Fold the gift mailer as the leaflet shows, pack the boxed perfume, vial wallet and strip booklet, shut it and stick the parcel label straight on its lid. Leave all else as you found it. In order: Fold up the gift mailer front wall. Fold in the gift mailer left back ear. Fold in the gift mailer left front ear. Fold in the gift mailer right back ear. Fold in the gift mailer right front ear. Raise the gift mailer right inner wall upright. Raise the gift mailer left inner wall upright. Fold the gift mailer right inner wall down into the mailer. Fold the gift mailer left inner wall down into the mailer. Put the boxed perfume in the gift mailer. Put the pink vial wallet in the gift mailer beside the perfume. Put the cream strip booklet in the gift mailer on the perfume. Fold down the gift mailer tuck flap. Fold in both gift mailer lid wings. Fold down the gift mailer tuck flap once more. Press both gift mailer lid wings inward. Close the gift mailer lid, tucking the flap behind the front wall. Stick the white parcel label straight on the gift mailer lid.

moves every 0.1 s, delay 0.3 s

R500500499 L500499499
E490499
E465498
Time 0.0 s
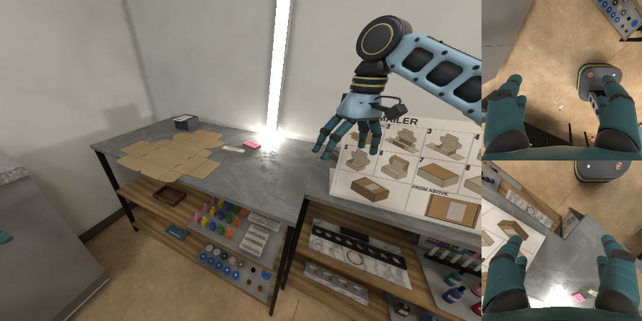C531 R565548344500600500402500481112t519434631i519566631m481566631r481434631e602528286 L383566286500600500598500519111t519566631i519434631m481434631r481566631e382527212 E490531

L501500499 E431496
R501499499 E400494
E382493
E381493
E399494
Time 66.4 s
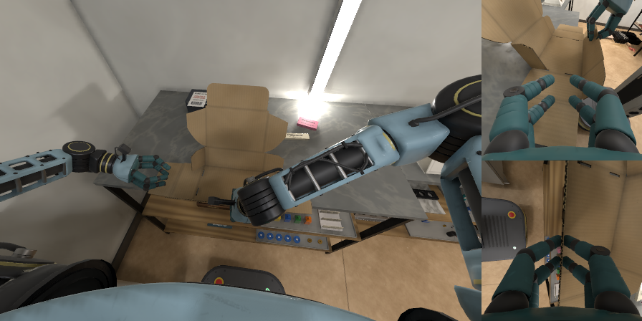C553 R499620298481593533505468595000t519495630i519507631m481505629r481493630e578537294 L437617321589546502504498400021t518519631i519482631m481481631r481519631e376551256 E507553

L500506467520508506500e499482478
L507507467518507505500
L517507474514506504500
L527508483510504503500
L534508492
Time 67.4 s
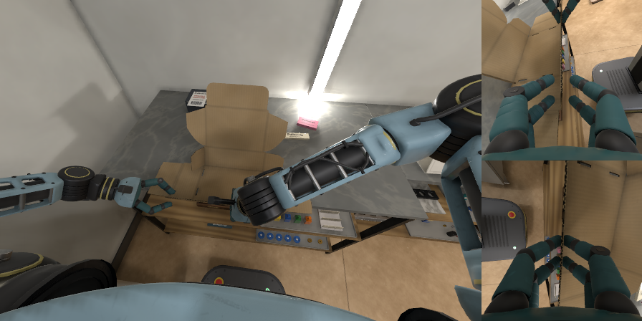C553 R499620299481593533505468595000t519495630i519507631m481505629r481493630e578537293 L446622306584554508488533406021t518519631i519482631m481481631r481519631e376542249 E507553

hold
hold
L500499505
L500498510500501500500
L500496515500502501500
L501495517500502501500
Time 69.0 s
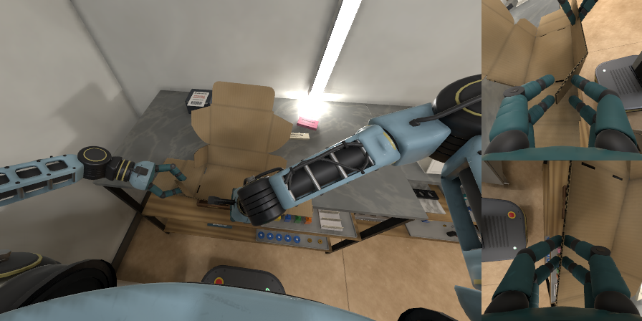C553 R500620298481593533506468595000t519496630i519508631m481505629r481492630e578537293 L452619318583556503482532407023t518521631i519482631m481480631r481519631e376553256 E507553

L522497502501501500500t500493498i500512496m500510497r500491497
L524498499500501500500t501492498i500514495m500510497r500490497
Ri500466477m500474482r500531479 L526499496500501500500
R495499500501498501500 L527500493
L529501491500499499500i500516494
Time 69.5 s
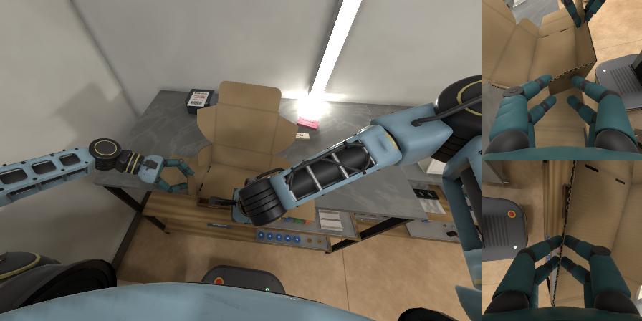C553 R501620298482593533507468595000t519496630i519508631m481503629r481491631e579536293 L457618320582557500478533408026t516521630i519478632m481487629r481513629e377558259 E507553

L529502489
L526502490
L514503494500497499500t503495500i500514495m500501499r500498499
Lt501506503i500492503m500489503r500511503
L501499498t501508504
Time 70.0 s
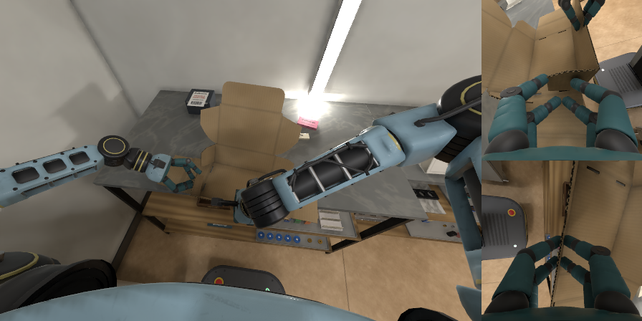C553 R500620298482593533506468594000t519495630i519508631m481504629r481491630e577537294 L465618319581558497474533409013t517515628i519486630m481492628r481508628e378562261 E507553

Lt500510503r500510503
Lt500507502
hold
hold
hold
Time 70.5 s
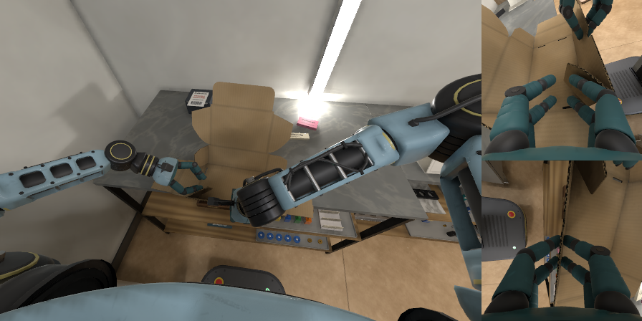C553 R499620298481593533505468594000t519495630i519507631m481504629r481491630e577537294 L467618318582557499476533409021t519520632i519482631m481482630r481518631e378562261 E507553

Ri500467478m500474481r500530481 Lt500501500
L496499501500499500500
R501499498500499500500 L488499505501498499500t500500499
R501499497500497500500e501496499 L478499505502497498500
R502500497 L472499502501496498500t499499500
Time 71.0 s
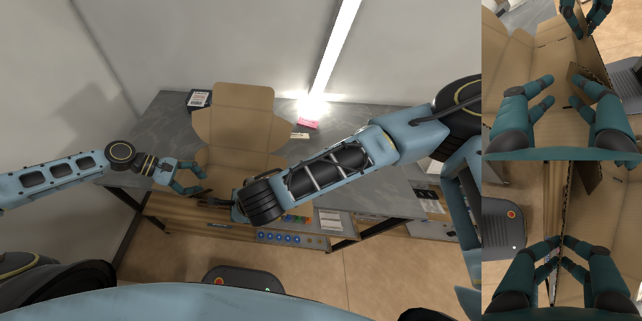C553 R499620298481593533505467594000t519495630i519507631m481504629r481491630e577537294 L467618318582557499476533409024t519522632i519481631m481481631r481519631e378561261 E507553

R502500496500496501500 L470499496500496500500
R503500496500496501500 L472497490498495502500
R503500496500496501500 L478490490498496505500t500499500
R503500496500496500500 L485481493497496509500
R503499496 L493473498496496512500
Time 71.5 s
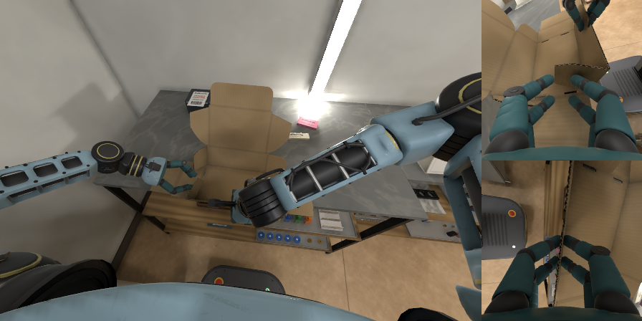C553 R500620297480593532501468595000t519495630i519508631m481504629r481491630e578536293 L457618318583556503481533408023t518520632i519481631m481481631r481519631e376555257 E507553

L500469501495496514500
L503473503496496513500
hold
L502491501499499505500
L501496500
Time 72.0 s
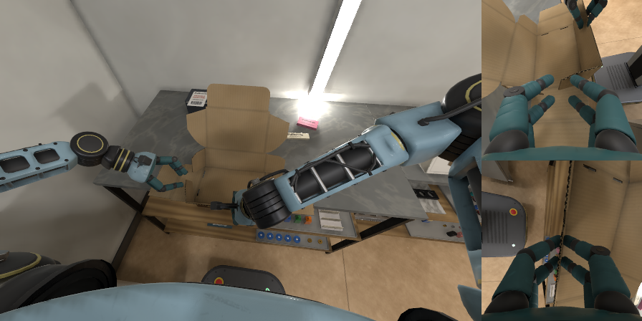C553 R501620297479593531498468595000t519495630i519508631m481504629r481491630e579535293 L453609317573568505482526405022t518520632i519481631m481481631r481519631e376547253 E507553

hold
hold
hold
L509494502498499506500t500511499i500488500m500488500r500512500
L517489506496497511500t500521499i500478500m500478500r500522500
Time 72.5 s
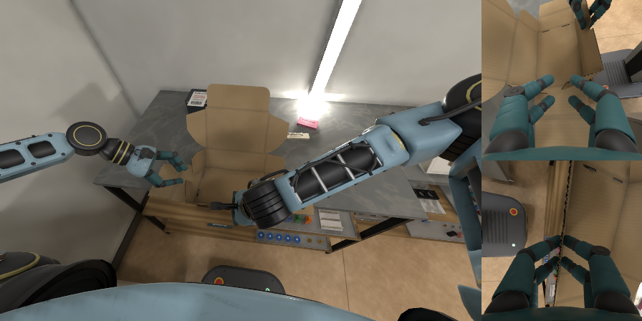C553 R501620296479593531498468595000t519495630i519508631m481504629r481491630e579535293 L454607318570571504482524405022t518520632i519481631m481481631r481519631e376547253 E507553

Rt499521487m501473480 L525486509495496516500
L528487512496495518500e514545538
L530490513496495518500m500494500
L532493513496494517500
L533497511496495517500
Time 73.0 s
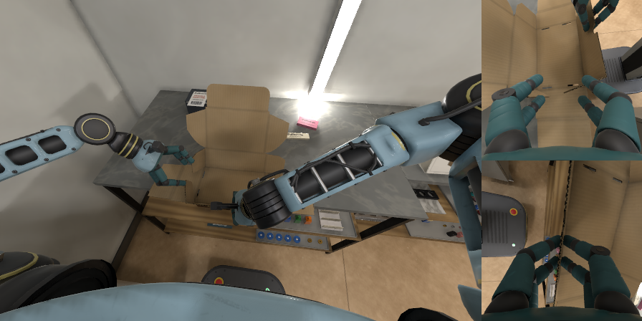C553 R501620296479593531498468595000t518495630i519508631m481504629r481491630e579535293 L459604320560580502481517403062t518539631i519461631m481462631r481538631e377556260 E507553

L534499509497495516500
L534502508497496516500
L533505507497496515500
L531511506497496514500
L527517503498497512500
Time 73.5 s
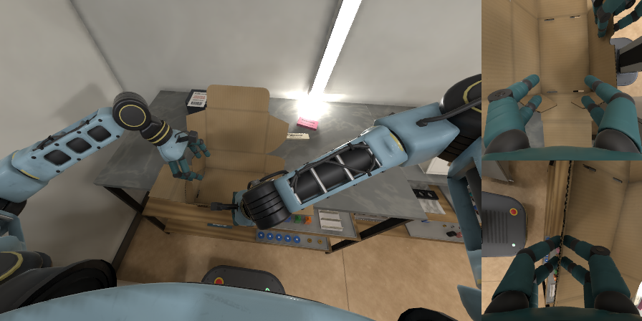C553 R500621296479593531498468595000t518495630i519508631m481504629r481491630e579536293 L471604325541591500485507401065t518541631i519459631m481459631r481540631e389571279 E507553

L523522501498498509500
L518526499499498507500
L514529499
L511531499500499503500
R500500499 L508532499500500502500
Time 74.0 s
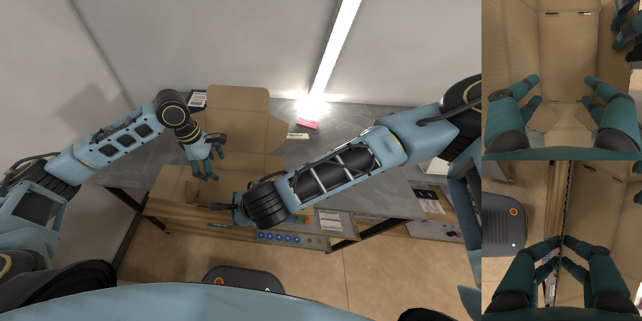C553 R500621296479593531498468595000t518495630i519508631m481504629r481491630e579536293 L480611326527596498488501401065t518541631i519459631m481459631r481540631e402577290 E507553

L505533498
L502534498
L501532499
L500523499
hold
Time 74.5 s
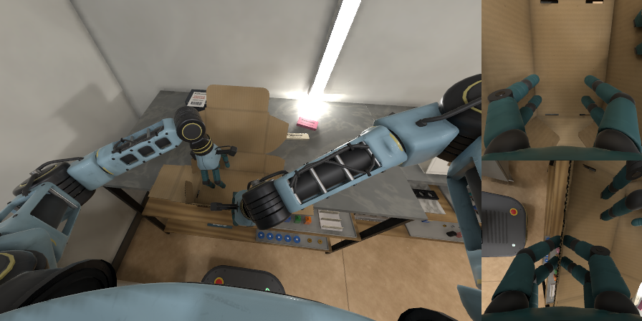C553 R500621296479593531498468595000t518495630i519508631m481504629r481491630e579536293 L483625326524597497488500401065t518541631i519459631m481459631r481540631e405581290 E507553

hold
hold
Ri501467478r501529482
Lr500501501
Rt500517491i501474485m501478486r501523488
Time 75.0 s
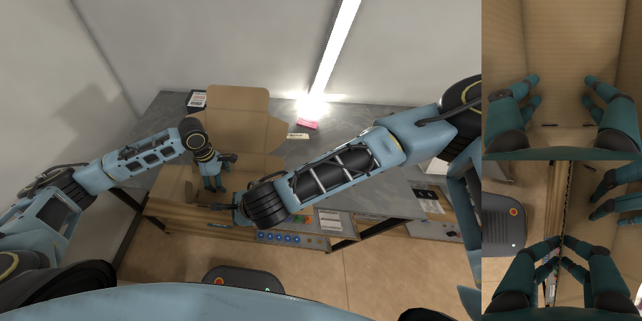C553 R500621296479593531498468595000t518495631i519508631m481504629r481491630e579536293 L483629327524597498488500401065t518541631i519459631m481459631r481540631e405583289 E507553

Rt500506497i500491496m500492496r500508497
Rt500499500i500501500m500501500r500499500
Rt500497500i500503500m500503500r500497500
Rt500495500i500505500m500505500r500495500 Lr500502501
Rt500483499i500517499m500519500r500483499 Lm500499501
Rt500479500i500519499m500522501r500481500
Rt500484500i500514499m500517501r500488500
Rt500493500i500507500m500509501 Lm500499500r500502500
hold
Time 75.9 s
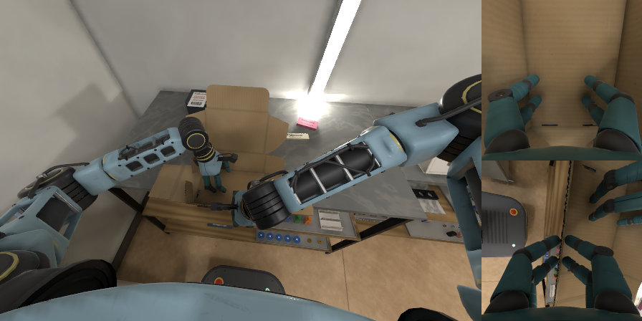C553 R500621296479593531498468595026t519479631i519521631m481519630r481477631e579536293 L483629327524597497488500401065t518541631i519459631m481459631r481540631e405583289 E507553

R501497499 Lr500503500
R505485495500500501500
R512472492499500502500
R523466495496501507500
R533467500493502511500 Lm500498500
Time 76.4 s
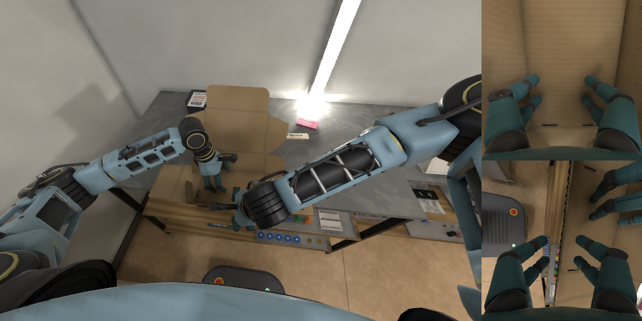C553 R500620296479593531498468595040t519472631i519528631m481527631r481472631e579535293 L483629327524597497488500401065t518541631i519459631m481459631r481541631e405583289 E507553

R539473507490503516500
R542479513489503518500
R541485517488503519500 Lr500503500
R540490520488504519500
R539495521488504520500
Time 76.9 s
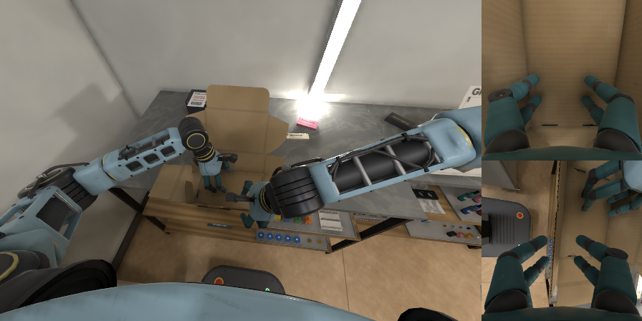C553 R510609296468592525503475597040t519472631i519528631m481527631r481472631e602533280 L483629327524597497488500401065t518541631i519459631m481459631r481541631e405583289 E507553

R538498522488504520500
R536501523488504519500 Lm500498500r500504500
R534504524488504519500
R532507525488504519500
R532509525488504519500
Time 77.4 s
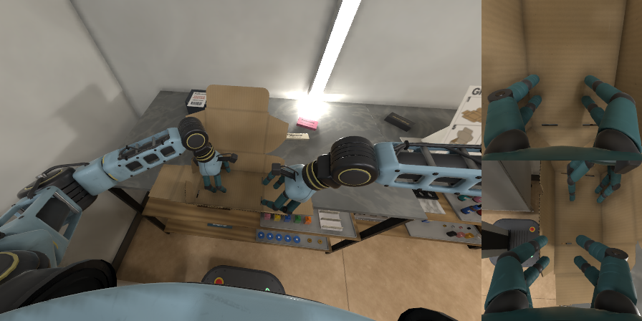C553 R525606304446583512512493599040t519472631i519528631m481528631r481472631e621543261 L483629327524597498488500401065t518541631i519459631m481459631r481541631e405583289 E507553

R531511527489504519500
R531513528489504520500
R529515529489504520500
R528516529489504520500
R525516530489504519500
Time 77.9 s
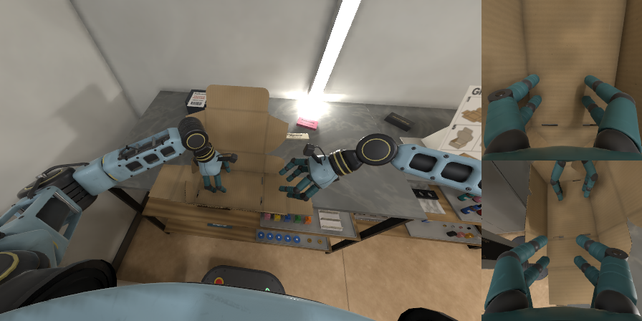C553 R537609313427569502516514598040t519472631i519528631m481528631r481472631e624552255 L483629327523597498488500401065t518541631i519459631m481459631r481541631e405583289 E507553

R523516530489504519500e487530520
R518518533489504519500e481537523 Lm500497500e499498501
R511520534488504519500e475543526 Lr500504501
R498523534489504517500e468546529
R484524531491504515500e463546528 Lm500498500
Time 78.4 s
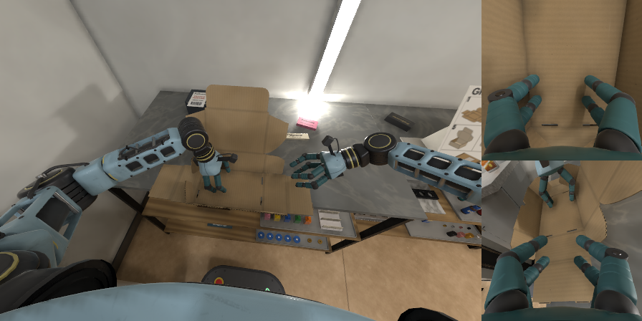C553 R547614325412548497514533593040t519472631i519528631m481528631r481472631e620561261 L483629327523597498488500401065t518541631i519459631m481459631r481541631e405583289 E507553

R468521522494503511500e466541521
R460516512496502506500e473533513
R466510504
Lm500500501
hold
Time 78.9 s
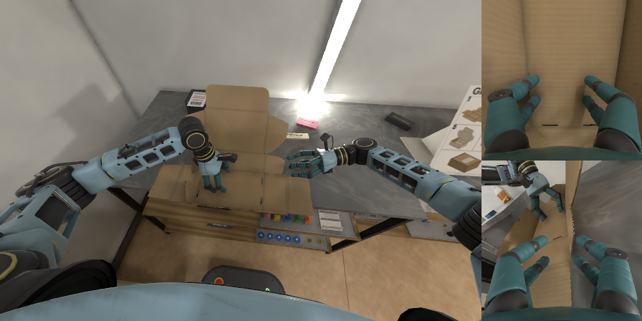C553 R542622337404527495509548587040t519472631i519528631m481528631r481472631e608577270 L483628327523597497488500401065t518541631i519459631m481458631r481541631e404582289 E507553

Lm500501500
Lm500501500
hold
R499499499 Lr500504500
Lm500502500
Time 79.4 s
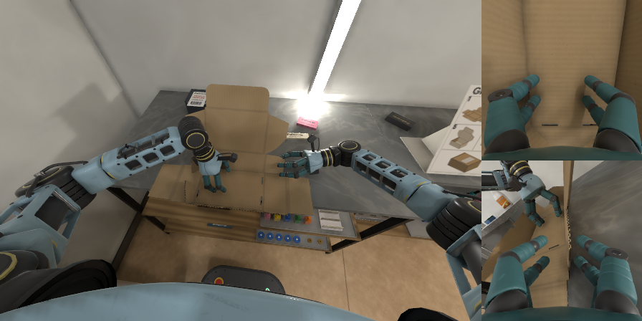C553 R537623337404527496510548587040t519472631i519528631m481528631r481472631e606580271 L483628327523597497488500401065t518541631i519459631m481458631r481541631e404582289 E507553

R499499496 Lr500503500
R498497491501501500500
R498496485502502499500e512502484 Lm500502500
R498494482503503498500 Lr500503500
R497492480504503498500
R496491480505503498500e516500477 Lm500503500
R493491481505503498500i500499500
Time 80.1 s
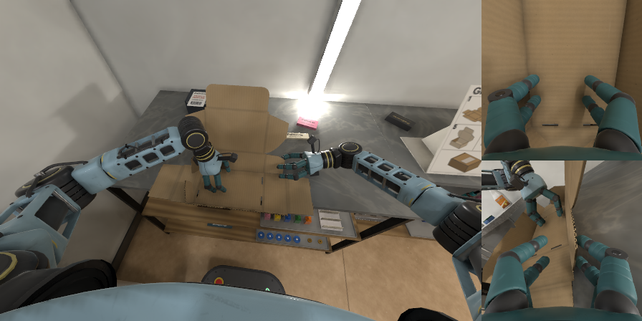C553 R536622333404528498512546588041t519472631i519529631m481528631r481472631e609580267 L483628327524597497488500401065t518541631i519459631m481458631r481542631e404582289 E507553

R491492482504504498500 Lr500502500
R488491484503504498500
R486492485501504498500 Lr500501500
R485492487499504499500i500498500
R484493487497503499500
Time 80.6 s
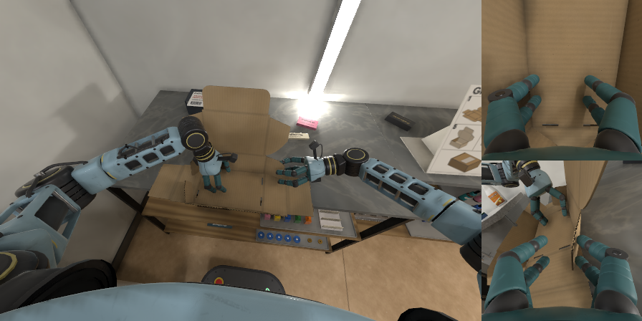C553 R533619327405531505518541589041t519472631i519529631m481529631r481472631e615579258 L483628327524597497488500401065t518541631i519459631m481459631r481543631e404582289 E507553

R483493489497503499500 Lr500500501
R482493492497503498500 Lr500500501
R481493495497504498500i500497499
R481493496496504499500 Lm500503500r500499500
R480495498496504499500
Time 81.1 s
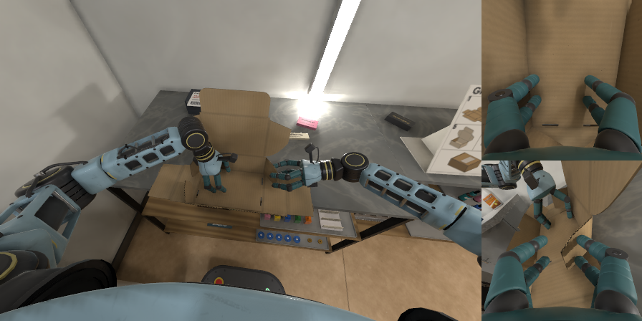C553 R528617323406533508523543587041t519472631i519529631m481528631r481472631e617577256 L483628327524597497488500401065t518541631i519459631m481459631r481542631e404582289 E507553

R480496501496503499500i500497500
R480498504496503499500
R480499506496503499500 Lm500503501
R481499507496503499500
R483500508496503498500 Lr500498501
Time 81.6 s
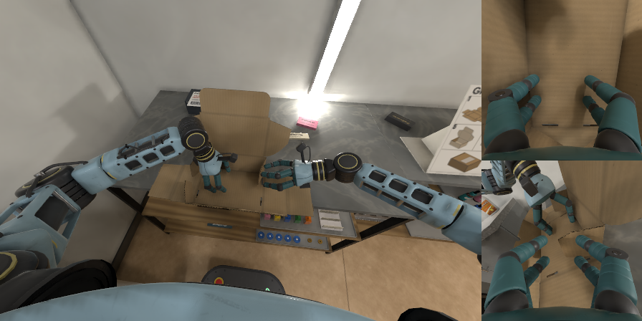C553 R521615323407535511528548583039t519472631i519527631m481528631r481472631e616576258 L483628327524597498488500401065t518541631i519459631m481459631r481542631e404582290 E507553

R484501510496503498500
R485503511496503498500i500501500
R487503510497503498500i500502500 L500503499m500503500
R491502507i500503501 Lr500497500
hold
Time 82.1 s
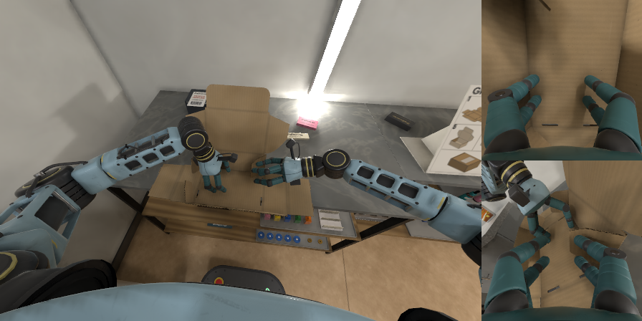C553 R514616327408538513532552579037t519472631i519525631m481528631r481472631e613577264 L483628327524597498488501401065t518541631i519459631m481459631r481542631e404582290 E507553

Ri500503501
hold
hold
Ri500502500
Lm500503500r500496501
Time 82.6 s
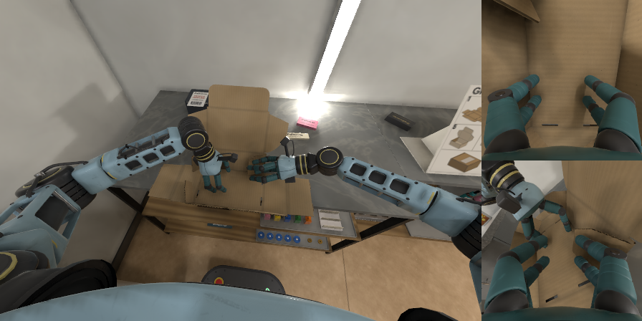C553 R512616329409539514534552578039t519472631i519527631m481528631r481472631e612577266 L483628327524597498488501401065t518541631i519459631m481459631r481542631e404582290 E507553

R499501500
Ri500502500
Lr500496500
hold
hold
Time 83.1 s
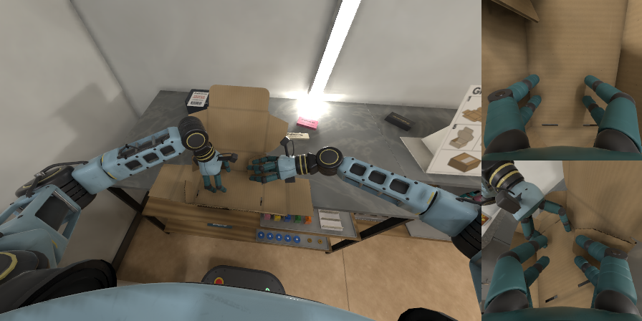C553 R512617329409539514534552578040t519472631i519528631m481528631r481472631e612577266 L483628327523597497488500401065t518541631i519459631m481459631r481542631e404582290 E507553

R511499495t500504500i500495500m500495500r500504500 Lr500495500
R523498490
R534498485501500500500t500504500i500495500r500504500 Lm500504500
R538498482503499499500t500504500i500495500m500495500r500504500
R540499481506498498500t500504500i500495500m500495500r500504500
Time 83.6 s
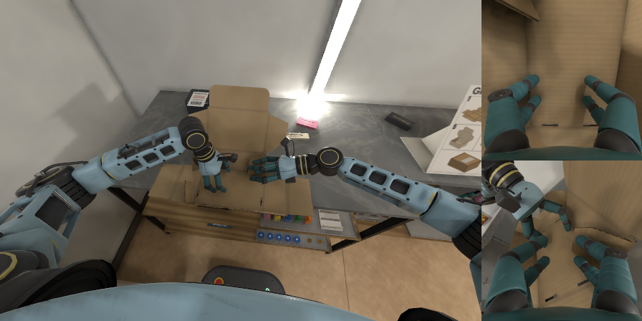C553 R515617328409539514535552578034t519475631i519525631m481525631r481475631e613576264 L483628327524597498488500401065t518541631i519459631m481459631r481542631e405582290 E507553

R540498481509496496500t500504500r500504500
R539498480513495494500i500495499m500496499r500504499
R538497480515494493500t500507498i500488496m500489496r500512497 Lr500494501
R534497478518493492500t500501499i500497499m500497499r500502499
R530498477519493492500t500505499i500493498m500492498r500507498
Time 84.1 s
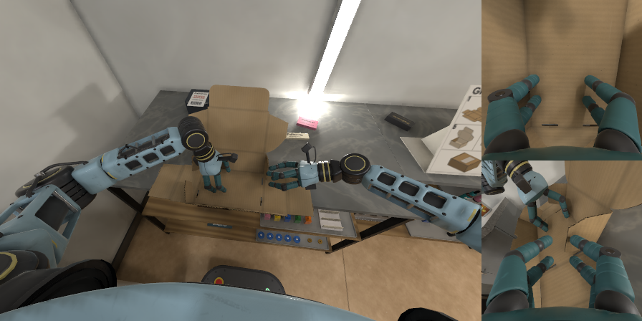C553 R530616321410541515534544583023t519480631i519519631m481519631r481480631e621573252 L483628327524597498488500401065t518541631i519459631m481459631r481542631e404582290 E507553

R524500475520493491500t500497501i500506502m500505502r500495502
R519502474520493491500r500496502
R513504473521493491500t500497501
R509505472521493491500t500499501
R506505471521493491500 Lr500494500
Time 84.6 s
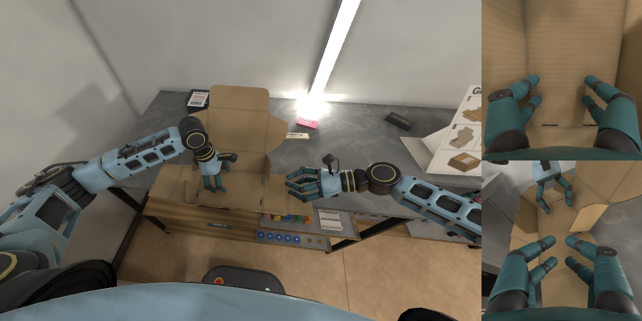C553 R541616313414546519531518593017t519482630i519516630m481516630r481483630e626566240 L483628327523597497488500401065t518541631i519459631m481459631r481541631e404582290 E507553

R505505470520493491500
R503505470520493491500 Lm500504501
R500505469520493491500
R495506469520493491500
R489508470520493491500
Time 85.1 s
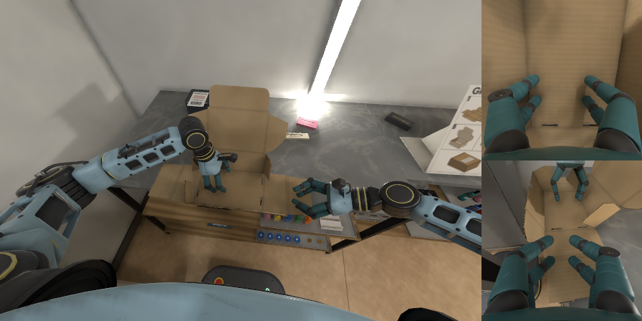C553 R544618302417550525522488597021t519481631i519518631m481518631r481481631e628558230 L483628327523597497488500401065t518541631i519459631m481459631r481541631e404582290 E507553

R479509477517494492500
R470510486513495494500
R464508497
R463507506504498498500 Lm500503500
R472504508
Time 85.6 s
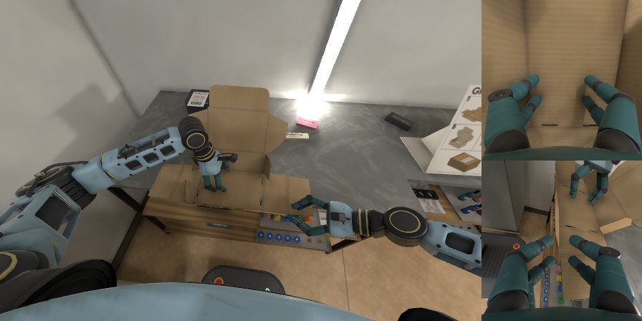C553 R540621292421552531512463592021t519481631i519519631m481518631r481481631e629555226 L483628327523597498489501401065t518541631i519459631m481459631r481541631e404582290 E507553

R483502506501500500500
hold
hold
hold
hold
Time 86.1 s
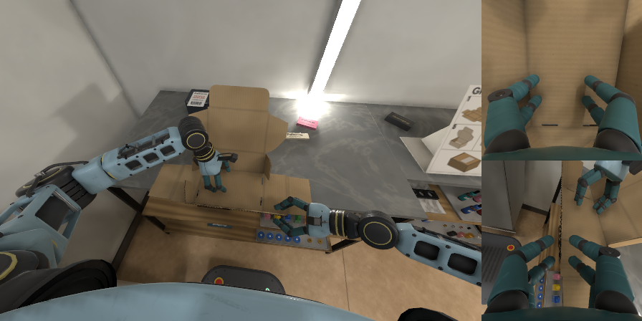C553 R530623294421552532510459591021t519481631i519519631m481518631r481481631e628564232 L483628327523597498489500401065t518541631i519459631m481459631r481541631e404582290 E507553

R501499505499499499500
R501498511498499499500
R501496517496498499500 Lr500495501
R501495519495498500500 Lm500502500
R501494520494497500500e497506516
R499493520495497500500 Lr500496500
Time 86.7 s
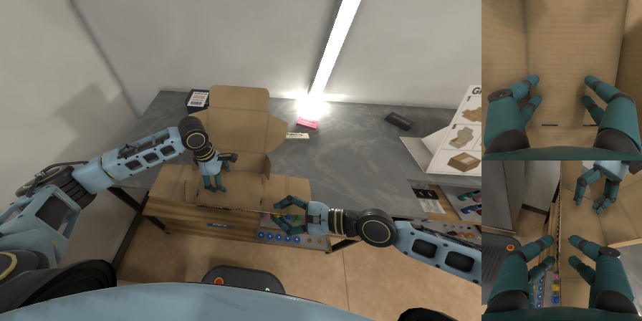C553 R530623296421553530509461592021t519481631i519519631m481518631r481481631e627565234 L483628327523597498488500401065t518541631i519459631m481459631r481541631e404582290 E507553

R497492520497497499500
R494492519499497499500
R491492517501497498500
R488493516503497498500
R486493514504498498500t500502499
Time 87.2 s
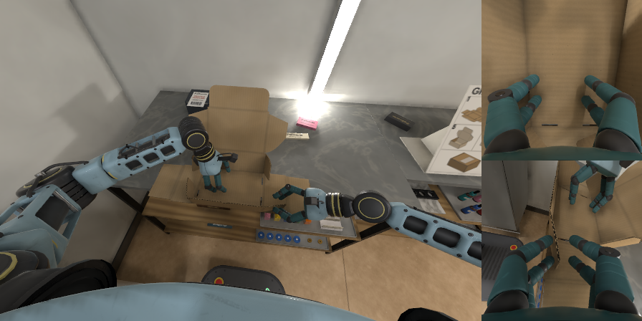C553 R530621303420555524505466594022t518480631i519519631m481518631r481480631e626568240 L483629327523597497488500401065t518541631i519459631m481459631r481540631e404582290 E507553

R483494512504498499500
R481494510504498499500 Lr500497500
R479495508504498499500 Lr500498501
R478496505505498498500t501502500i500499500m500499500r500502500
R477497502505498498500t501505499i500494498m500494498r500507498 Lr500501501
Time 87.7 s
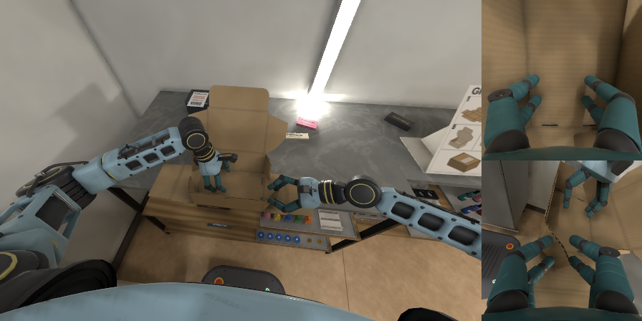C553 R525618309420556523500462593024t518479631i519519631m481519631r481481631e623571246 L483629327523597498488500401065t518541631i519459631m481459631r481538631e404582290 E507553

R477498498505498498500t501507498i500492497m500491497r500509497 Lr500502501
R477499495505499499500i500493498 Lr500503501
R478500493504499499500m500494498 Lm500501501r500504501
R479500492504499499500 Lr500505501
R484500494t500505499i500501500m500497499r500501500
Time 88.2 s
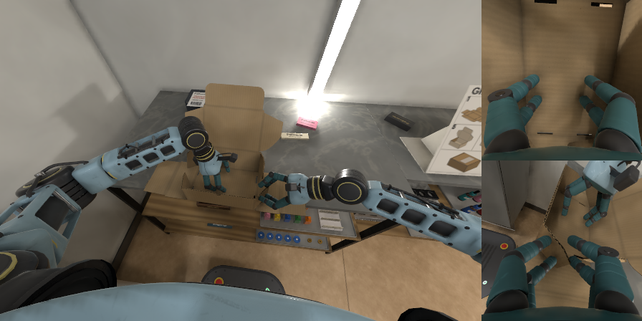C553 R517618310421557523496457590018t518478631i519512629m481515630r481488629e621574251 L483628327523597497488500401065t518541631i519459631m481460631r481537631e404582290 E507553

Rt500504499m500498499r500499500 Lm500499500r500504500
Ri500503501m500499500r500498501
Rt500502500i500503501m500501500r500497501 L500503499
Rr500498501
hold
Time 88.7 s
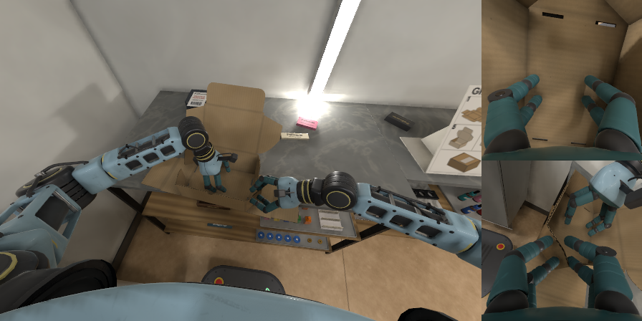C553 R512618308421557524494454588016t518480630i519512629m481514629r481488629e619576253 L483628327523597498488500401065t518541631i519459631m481460631r481541631e404582290 E507553

Rm500499500
hold
R499501501 Lm500498500
R503503504
R506505507
R509506508
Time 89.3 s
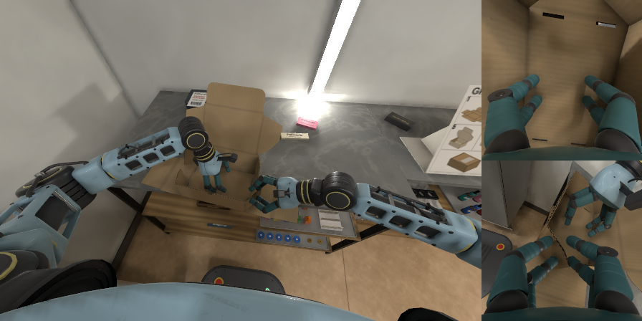C553 R512618307421557524494454588018t518480630i519514630m481516630r481486630e619576253 L483629327523597498488500401065t518541631i519459631m481460631r481541631e404582290 E507553

R510506508498502501500r500499500e502496499 Lm500498500
R509505506495504503500i500501500m500501500
R506505504490506505500t500501500i500505501m500504501r500495501
R504505502486507507500
R502505500484508508500i500504501
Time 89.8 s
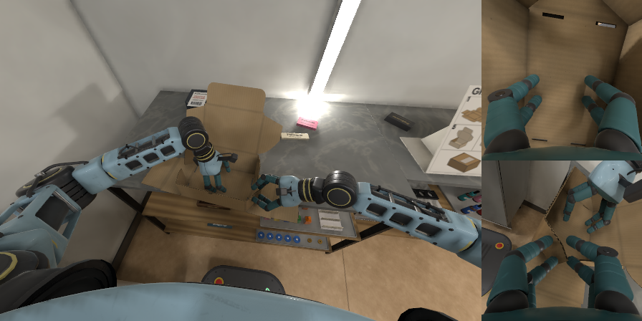C553 R515619310421556524495455589018t518480631i519514630m481515630r481486630e620576252 L483629327523597497488500401065t518541631i519459631m481460631r481541631e404582290 E507553

R500504500483509508500i500502501 Lm500497501
R499504500483510508500
R499503500484509508500t500502500
R497501501489507506500 Lm500497500
R493497501498504503500t501502500
